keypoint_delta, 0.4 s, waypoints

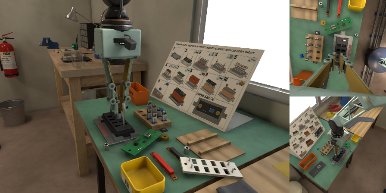R -81 245 590, 0 100 0, -88 0 -48, 15. Camera 325, 1 34 94, 100 -2 0

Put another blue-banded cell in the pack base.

R500500500509500505491500495
